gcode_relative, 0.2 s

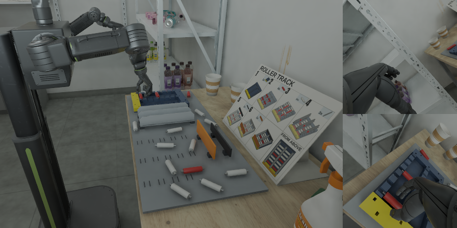R 431 80 51, -42 2 -91, 91 -4 -42, 33, tips 12 17 105, 20 62 105, 5 62 106, -8 35 52, -18 33 47. L 390 441 280, 31 0 -95, -95 0 -31, 81, tips 13 10 103, 18 -89 104, 3 -90 105, -11 -90 102, -24 -88 86. Base. Camera 252 -1100 541, 25 85 -46, 96 -28 0

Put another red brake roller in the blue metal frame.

T1 G91 G1 X19.9 Y-30.1 Z21.0 A-0.3 B-1.0 C-4.7 S33.2
T1 M100 (ring) 0.1 -0.5 1.5
